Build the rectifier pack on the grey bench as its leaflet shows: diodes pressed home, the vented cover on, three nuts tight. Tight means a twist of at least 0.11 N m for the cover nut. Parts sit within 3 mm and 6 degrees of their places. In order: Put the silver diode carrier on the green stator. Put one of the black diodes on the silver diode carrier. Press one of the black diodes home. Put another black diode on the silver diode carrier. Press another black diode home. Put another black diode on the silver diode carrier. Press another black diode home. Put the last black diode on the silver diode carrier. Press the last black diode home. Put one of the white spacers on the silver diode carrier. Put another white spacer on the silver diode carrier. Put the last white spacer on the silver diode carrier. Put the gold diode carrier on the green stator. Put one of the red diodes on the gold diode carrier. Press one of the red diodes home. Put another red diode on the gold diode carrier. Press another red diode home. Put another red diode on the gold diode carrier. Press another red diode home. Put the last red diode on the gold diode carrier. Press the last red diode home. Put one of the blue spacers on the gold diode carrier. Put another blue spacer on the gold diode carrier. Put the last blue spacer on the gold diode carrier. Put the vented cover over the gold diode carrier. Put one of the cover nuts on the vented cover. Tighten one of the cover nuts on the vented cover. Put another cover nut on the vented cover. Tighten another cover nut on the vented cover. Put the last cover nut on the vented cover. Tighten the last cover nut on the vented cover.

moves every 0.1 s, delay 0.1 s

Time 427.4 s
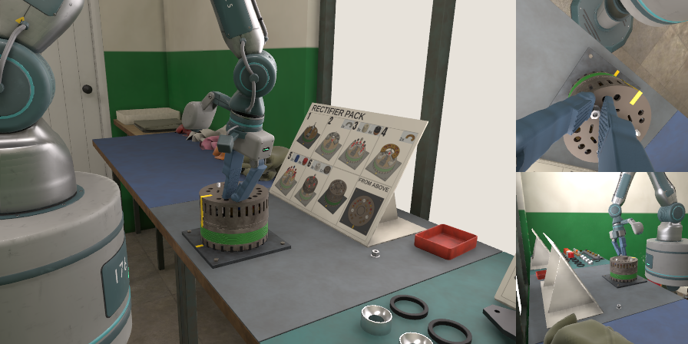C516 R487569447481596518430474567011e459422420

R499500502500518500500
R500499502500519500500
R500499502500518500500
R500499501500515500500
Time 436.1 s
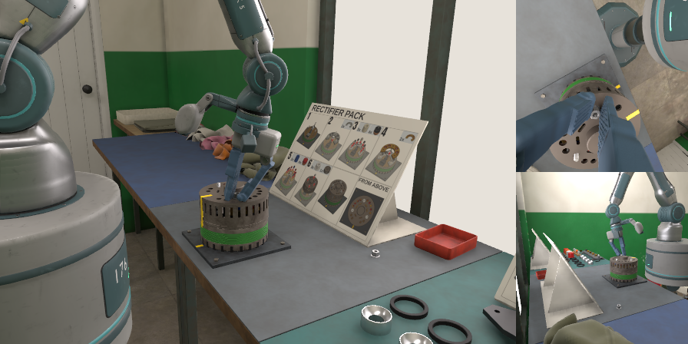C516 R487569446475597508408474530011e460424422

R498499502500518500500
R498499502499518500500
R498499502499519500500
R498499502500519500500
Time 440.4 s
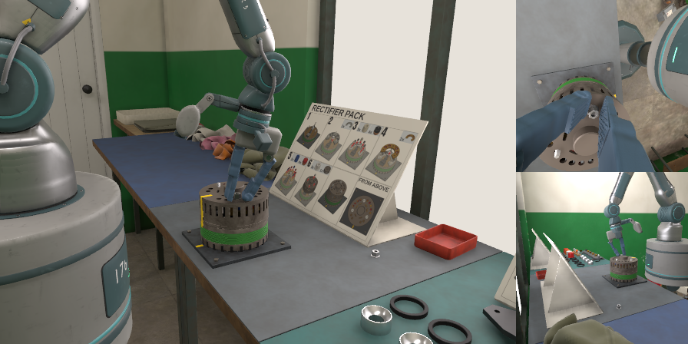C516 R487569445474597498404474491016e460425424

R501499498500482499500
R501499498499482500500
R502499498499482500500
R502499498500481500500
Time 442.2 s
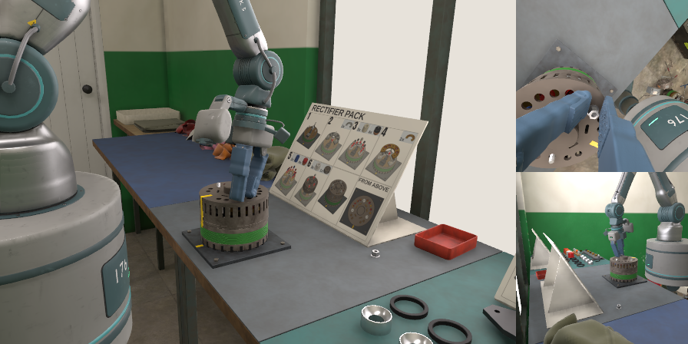C516 R490569444485597479441474423016e458426431

hold
R499499499
R499499499500500500497
R499499499500500500497
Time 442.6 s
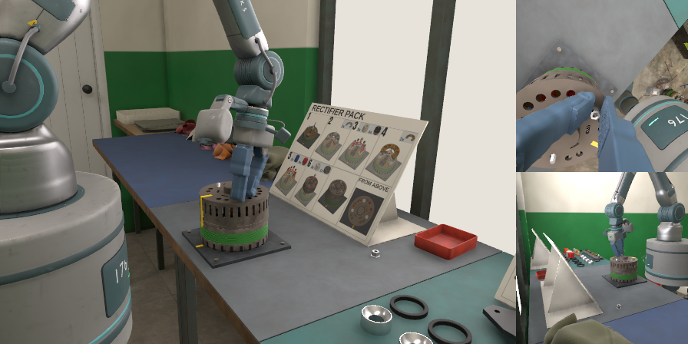C516 R491569444484597479441474423012e459426431

R499499499500501500500
R498499499500504500500
R498499499500509499500
R497499499501514499500
R497499499501517500500
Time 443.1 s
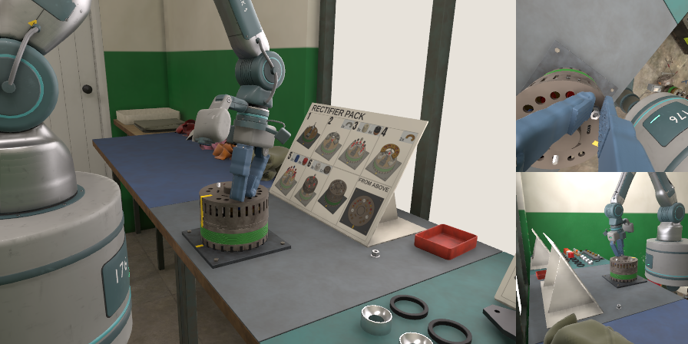C516 R490569444483596480437474427011e459426431

R497499499500518500500
R496499499500518500500
R496499499500519500500
R496499499500519500500
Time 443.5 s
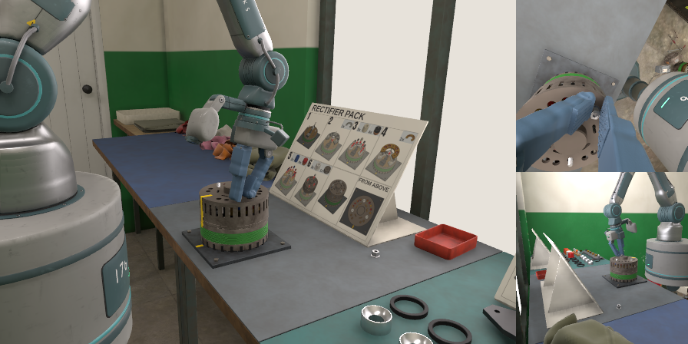C516 R490569444479597485420474446011e460426429

R496499500500518500500
R497499500500518500500
R497499500500519500500
R497499500500519500500
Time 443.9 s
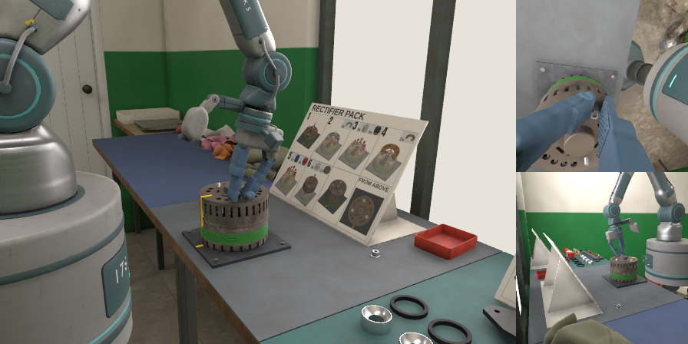C516 R489569444476597492408474470011e461425427

R497499500500518500500
R497499501500518500500
R497499501500518500500
R497499501500518500500
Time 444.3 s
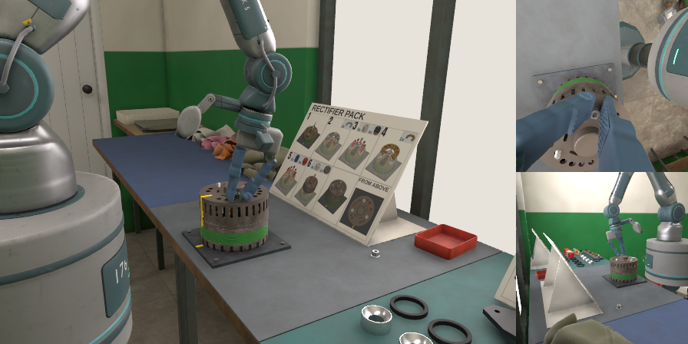C516 R488569445474597499403474497011e461425425

R497499501500518500500
R497499501500519500500
R497499502500519500500
R497499502500518500500
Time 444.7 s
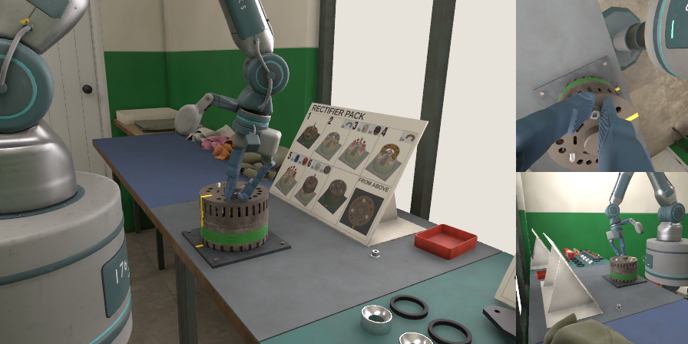C516 R487569446475597506406474523011e460424423

R497499502500518500500
R497499502500518500500
R497499502500518500500
R497499502500518500500
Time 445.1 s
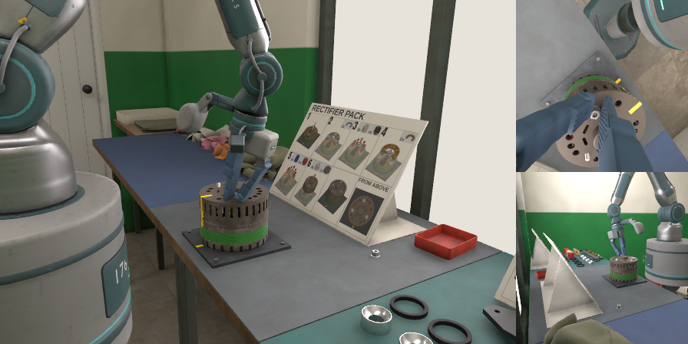C516 R487569446478597513416474548011e459423421

R498499502500518500500
R498499502500518500500
R498499502500518500500
R498499502500519500500
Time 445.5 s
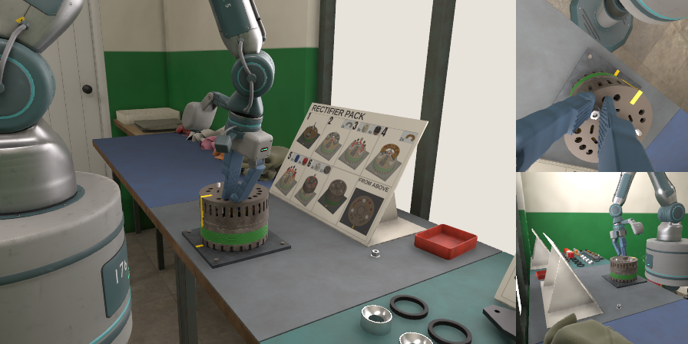C516 R486569447482597518432475569011e458422419

R498499502500519500500
R498499502500518500500
R498499502500514500500
R498499501500510500500
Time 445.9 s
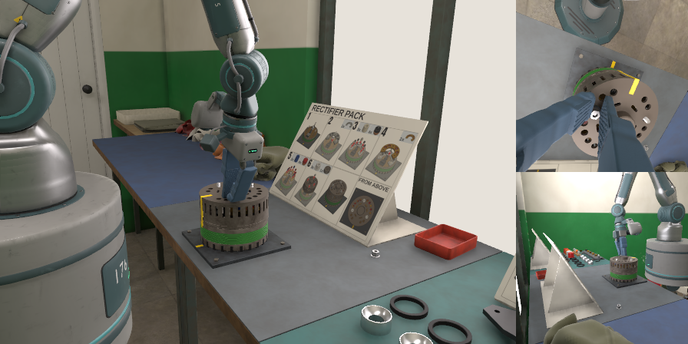C516 R486569448488597522454475585011e456421419

R498499500500506500500
R498499500
hold
hold
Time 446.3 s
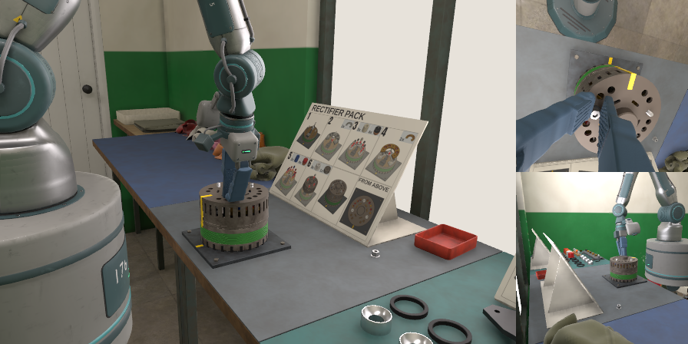C516 R487569449491597523464475590011e456420418

R498499500500499501505
hold
hold
R498498500
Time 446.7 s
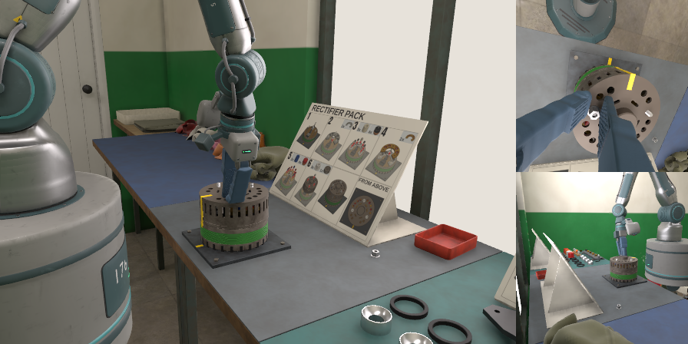C516 R486569449490597523463474589016e456421419

R499498500
R499499500500499500500
R499499499500495500500
R499499498500491500500
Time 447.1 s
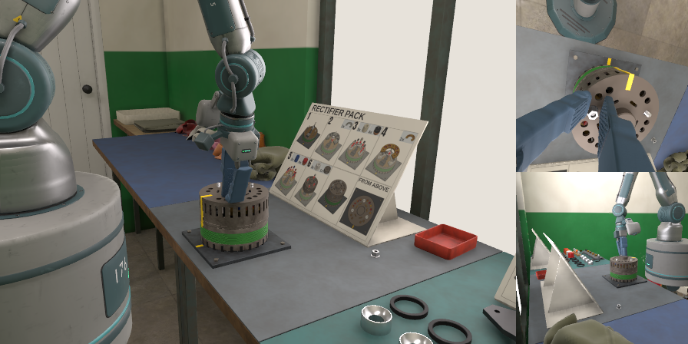C516 R486569449489597523462474589016e456420419

R499499497501487500500
R498499497501483500500
R499498497500482500500
R499498497500481500500
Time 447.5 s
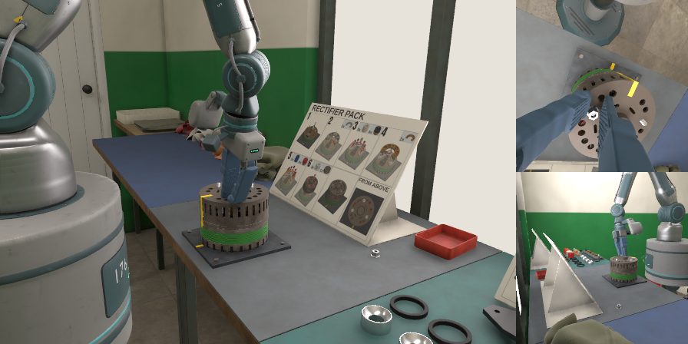C516 R486569448485596521444474579016e457421419

R499499497500481500500
R500499497500482500500
R500499497500482500500
R499499497500482500500
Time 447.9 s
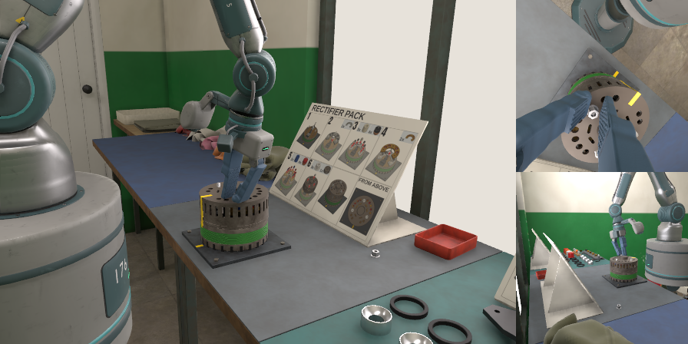C516 R486569447479596516425474560016e458422420

R500499497500482500500
R500499497500481500500
R500499497500481500500
R500499497500482499500
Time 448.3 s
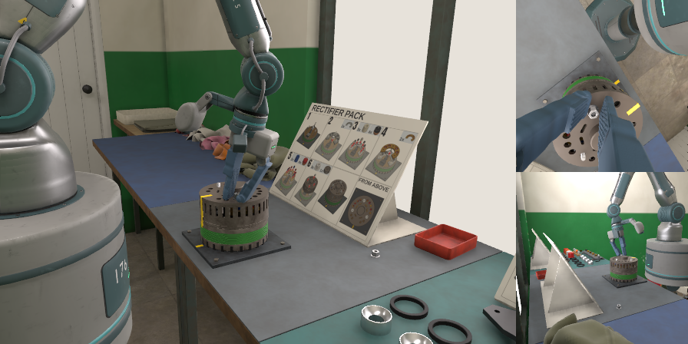C516 R486569446476596510411474537016e460423421

R500499497500482499500
R500499498500482500500
R501499498500482500500
R501499498500481500500
